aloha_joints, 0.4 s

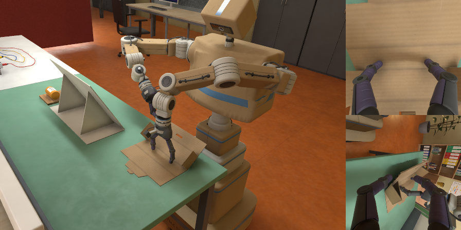R joints 91 54 -94 123 -36 12 74, 348 -88 93, 3 79 -61, 2 61 79, 48, tips 0 -33 146, 0 32 146. L joints 111 -14 -129 59 -60 35 -105, 466 52 18, 0 1 -100, -2 -100 -1, 96, tips 0 56 146, 0 -56 147. Torso joints 379. Base. Camera 1053 690 695, -61 -62 -49, -73 68 6
[1.935, -0.237, -2.245, 1.031, -1.046, 0.614, -1.826, 0.76, 0.000, 0.056, 0.146, 0.000, -0.056, 0.147, 1.596, 0.936, -1.642, 2.149, -0.630, 0.205, 1.300, 0.38, 0.000, -0.033, 0.146, 0.000, 0.032, 0.146, 0.379, 0.000, 0.000, 0.000]

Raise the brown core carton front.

[1.913, -0.229, -2.247, 1.033, -1.030, 0.598, -1.829, 0.77, 0.000, 0.057, 0.145, 0.000, -0.056, 0.147, 1.554, 0.865, -1.678, 2.196, -0.583, 0.081, 1.322, 0.38, 0.000, -0.033, 0.146, 0.000, 0.032, 0.146, 0.380, 0.000, 0.000, 0.000]
